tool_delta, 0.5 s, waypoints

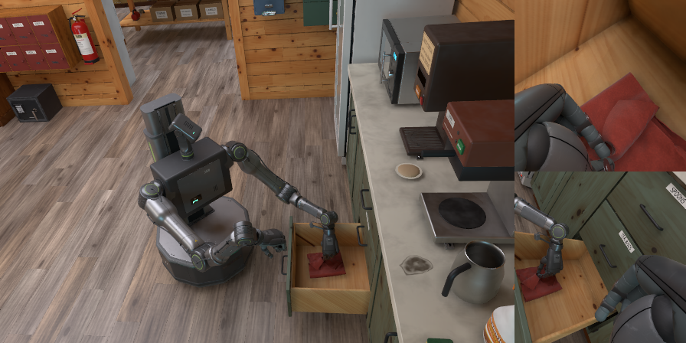R -47 1284 1038, 12 99 -3, 82 -8 56, 17, tips 18 31 148, 18 80 149, 8 52 89, -12 48 78, -25 47 71. L 215 1771 1373, -6 99 16, 0 -16 99, 0, tips 19 -48 146, 21 -65 147, 8 -53 75, -12 -51 67, -26 -50 61. Camera 1947, -6 63 78, 100 10 0

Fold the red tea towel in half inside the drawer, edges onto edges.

R500500500500500500501t500500500i500501500m500500500r500500499l500500500 L500507510498500500500t501485494i502515494m500500500r500500500l501500500
